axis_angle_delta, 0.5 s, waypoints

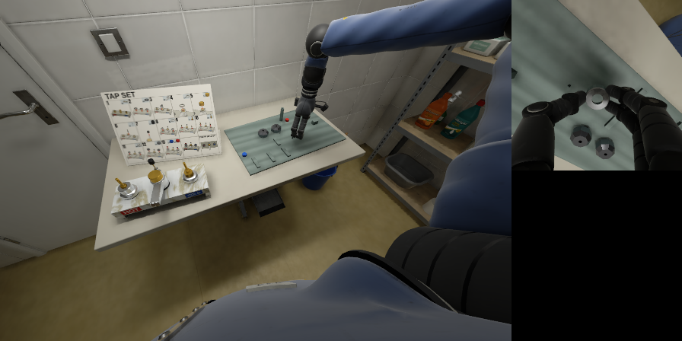R 716 -414 72, -1 2 -100, -71 71 2, 30, tips 0 -28 176, 15 25 178, -15 25 178. Base. Camera 130 -29 590, 62 -18 -77, -28 -96 0

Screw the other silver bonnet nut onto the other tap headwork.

position: -3.3 14.1 3.2; rotation: 0.01 0.01 1.00 35.6; gripper: 1.6; thumb: 0.0 1.9 -0.7; index: 0.0 -1.4 -0.5; middle: 0.0 -1.6 -0.5
base: 0.0 0.0 0.0
